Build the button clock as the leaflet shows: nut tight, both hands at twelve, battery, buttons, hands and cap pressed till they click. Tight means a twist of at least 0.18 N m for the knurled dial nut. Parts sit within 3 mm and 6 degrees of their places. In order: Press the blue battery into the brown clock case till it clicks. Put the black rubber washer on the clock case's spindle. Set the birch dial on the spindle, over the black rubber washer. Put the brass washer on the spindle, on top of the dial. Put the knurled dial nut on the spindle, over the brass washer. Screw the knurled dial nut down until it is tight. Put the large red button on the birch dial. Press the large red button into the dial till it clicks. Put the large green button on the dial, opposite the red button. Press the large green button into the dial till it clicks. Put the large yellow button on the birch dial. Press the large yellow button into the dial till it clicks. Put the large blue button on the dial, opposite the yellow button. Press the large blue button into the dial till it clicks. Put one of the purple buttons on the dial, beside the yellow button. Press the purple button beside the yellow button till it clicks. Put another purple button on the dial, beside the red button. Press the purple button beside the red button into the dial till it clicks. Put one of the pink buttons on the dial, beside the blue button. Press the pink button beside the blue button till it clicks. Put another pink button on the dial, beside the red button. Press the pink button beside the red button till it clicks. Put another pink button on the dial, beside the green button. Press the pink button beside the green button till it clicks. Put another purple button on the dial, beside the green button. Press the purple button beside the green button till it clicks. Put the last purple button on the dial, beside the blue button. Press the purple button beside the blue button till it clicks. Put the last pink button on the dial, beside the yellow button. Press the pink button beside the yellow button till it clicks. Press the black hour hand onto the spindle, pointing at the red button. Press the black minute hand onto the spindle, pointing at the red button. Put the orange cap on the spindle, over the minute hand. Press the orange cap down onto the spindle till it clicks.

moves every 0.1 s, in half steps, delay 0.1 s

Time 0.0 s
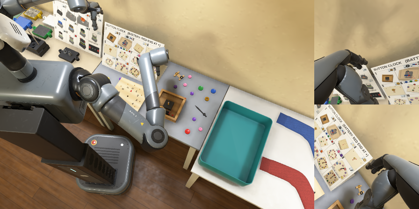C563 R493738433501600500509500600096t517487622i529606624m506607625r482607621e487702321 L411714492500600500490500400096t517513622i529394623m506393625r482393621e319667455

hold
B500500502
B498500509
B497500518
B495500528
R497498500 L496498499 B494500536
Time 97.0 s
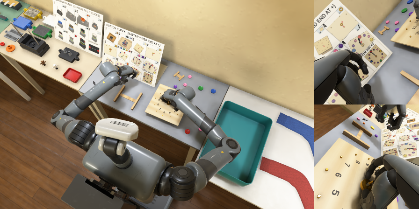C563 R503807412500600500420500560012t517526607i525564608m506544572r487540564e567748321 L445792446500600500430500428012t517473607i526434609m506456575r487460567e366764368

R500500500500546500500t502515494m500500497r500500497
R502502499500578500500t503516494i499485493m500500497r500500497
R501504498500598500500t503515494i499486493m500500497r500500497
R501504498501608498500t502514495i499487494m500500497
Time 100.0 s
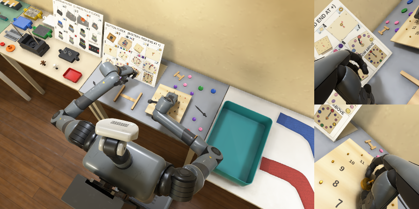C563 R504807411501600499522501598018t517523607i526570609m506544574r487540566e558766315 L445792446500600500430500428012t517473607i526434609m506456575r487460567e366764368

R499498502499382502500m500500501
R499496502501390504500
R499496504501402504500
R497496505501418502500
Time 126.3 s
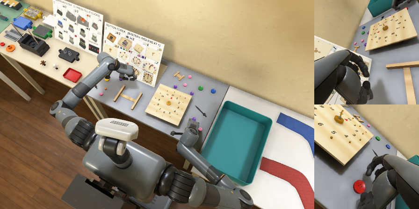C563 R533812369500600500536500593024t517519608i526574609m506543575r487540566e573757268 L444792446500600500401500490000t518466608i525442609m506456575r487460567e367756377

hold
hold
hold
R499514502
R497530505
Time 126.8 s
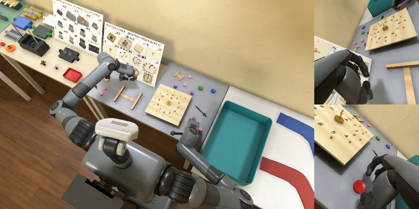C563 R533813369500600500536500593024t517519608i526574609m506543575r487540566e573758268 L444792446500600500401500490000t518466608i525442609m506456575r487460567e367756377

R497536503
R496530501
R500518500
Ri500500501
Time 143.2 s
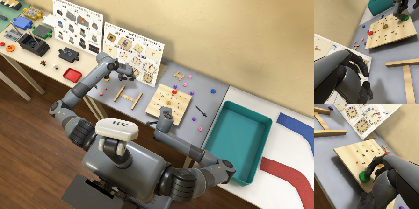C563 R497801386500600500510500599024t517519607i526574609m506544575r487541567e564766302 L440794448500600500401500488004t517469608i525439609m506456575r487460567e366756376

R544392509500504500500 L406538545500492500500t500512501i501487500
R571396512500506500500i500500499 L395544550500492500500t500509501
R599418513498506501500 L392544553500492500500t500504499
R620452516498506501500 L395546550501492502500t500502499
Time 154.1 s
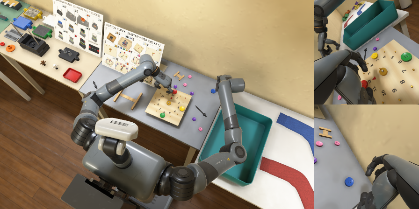C563 R580797432499600499490501600024t517519607i526574609m506544575r487541567e568747320 L492788427501600500406501534023t518481608i526426609m506456575r487460566e398762392

R491588536501484498500 L389500548501470502500
R495560522504490499500 L388500546500470500500
R500532508 L388500544498470501500
L389500544498470501500
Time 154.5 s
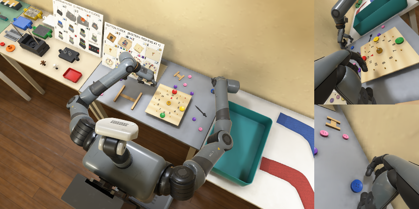C563 R578812438499600500481500598024t517519607i526574609m506544575r487541567e559748330 L467788437501600500401501512023t518481608i526426609m506456575r487460566e380761385

R502500499499500498500 L394504545501472502500
R500500500 L403512540501474502500
R498500501500500500500 L429520529500480500500
L457524518500486500500
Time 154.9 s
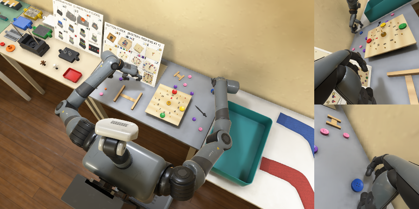C563 R578812438500600500481500598024t517519607i526574609m506544575r487541567e559748331 L448789445500600500400500495023t518481608i526426609m506456575r487460566e371759379

L482516509501492502500
hold
hold
hold
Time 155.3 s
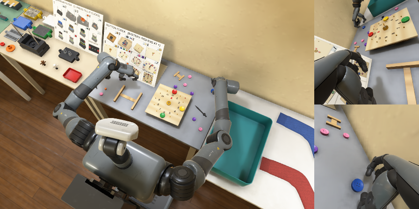C563 R578812438500600500481500598024t517519607i526574609m506544575r487541567e559748330 L445792446500600500401500490023t518481608i526426609m506456575r487460566e369759376

R492516502
R486532502
R488538501
R494530502
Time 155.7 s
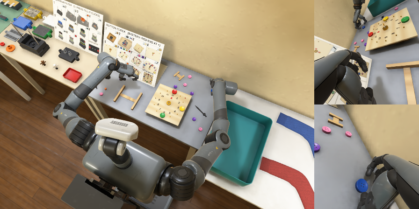C563 R576817438500600500481500598024t517519607i526574609m506544575r487541567e556750332 L445792446500600500401500490023t518481608i526426609m506456575r487460566e369759377

R498516501
hold
R499504498i500501501
hold
Rt500502500i500498501
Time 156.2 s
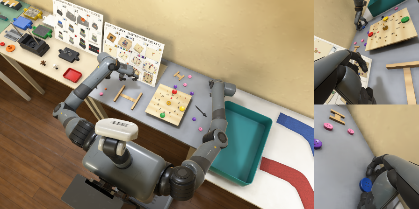C563 R576819438500600500481500598024t517519607i526574608m506544575r487541567e555750333 L445792446500600500401500490023t518481608i526426609m506456575r487460566e369759377

R500502500t500505500i500496500
R500500500
Ri500495500
Rt500502500i500496500
Ri500496500
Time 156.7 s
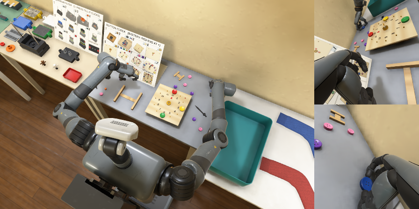C563 R576819438500600500481500598016t517523608i526568609m506544575r487541567e555750333 L445792446500600500401500490023t518481608i526426609m506456575r487460566e369759377

Rt500499500i500499500
Rt500501499i500498499m500500498r500500498
Rt501502499i500498499m500500497r500500497
Rt501505499i500496499
R500498500m500500497r500500497
Ri500495499m500500497r500500497
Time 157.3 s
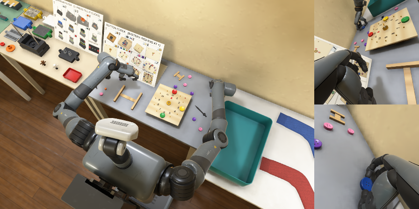C563 R576819438500600500481500598015t518524607i526567608m506544572r487541564e555750333 L445792446500600500401500490023t518481608i526426609m506456575r487460566e369759376

Rt500504499m500500497
R500496500m500500497r500500497 L496500501
R493478498500494500500m500500497 L478496512500490500500
R482454496500488500500 L453490527500480500500
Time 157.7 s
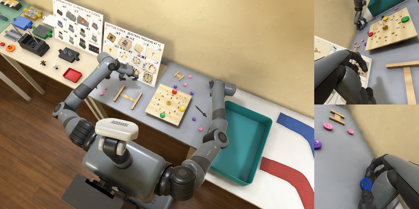C563 R575817438500600500480500598015t517525607i526567609m506544568r487541560e556750332 L443792447500600500401500487023t518481608i526426609m506456575r487460566e368759376

R462428496500478500500m500500497r500501497e535484476 L424484543500468500500
R440418491500470500500e535480476 L408486551500460500500
R412432486498460501500e524486481 L422502543500464500500
R388460482499454502500m500501498r500501499 L447518528500474500500
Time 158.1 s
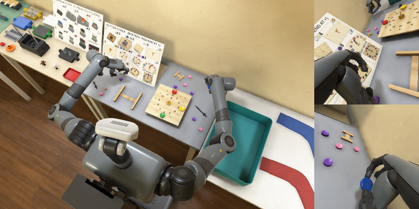C563 R566803437501600501463500593014t517525607i526567609m506544565r487542557e562748327 L427790456500600500406500465023t518481608i526426609m506456575r487460566e364757373

R378486483499452502500 L477518514500486500500
R375498481499454502500 L493506506
R371500480498454501500
R371500480498456501500
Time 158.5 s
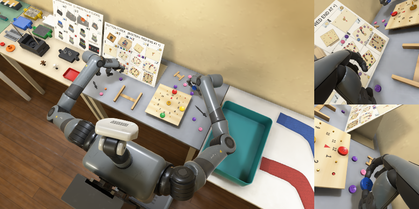C563 R536799432501600500430500572015t517525607i526567609m506545563r486543557e561750327 L423792459500600500410500457023t518481608i526426609m506456575r487460566e363758371

R373500480499456502500
R373502480499456502500
R375502481498456501500
R375500481498456501500e458496538
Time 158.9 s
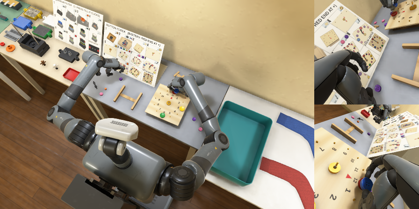C563 R509799427500600500411500545015t517525607i526567609m506545563r486543557e554752333 L423792459500600500410500457023t518481608i526426609m506456575r487460566e363758371

R379504482500456500500e454494539
R390510483500460500500
R420518488498470501500
R452524492501480502500
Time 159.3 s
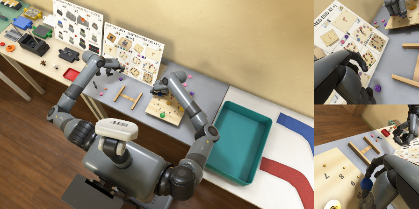C563 R486801423501600500401501517015t517525607i526567609m506545563r486543557e544751340 L423792459500600500410500457023t518481608i526426609m506456575r487460566e363758371

R480518495501490502500
hold
hold
hold
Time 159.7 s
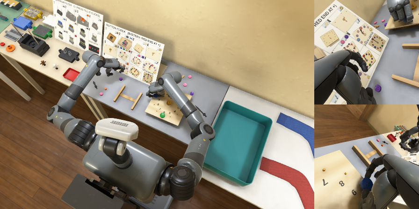C563 R483804423500600500401500512015t517525607i526567609m506545563r486543557e542752341 L423792459500600500410500457023t518481608i526426609m506456575r487460566e363758371

R498506494
R497514488
R499516488
R500514494
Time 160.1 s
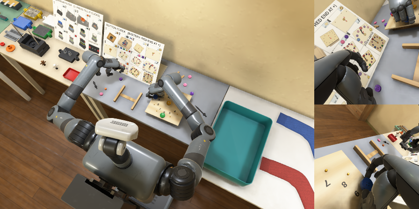C563 R483806421500600500401500513015t517525607i526567609m506545563r486543557e543753340 L423792459500600500410500457023t518481608i526426609m506456575r487460566e363758371

hold
R500504500
hold
hold
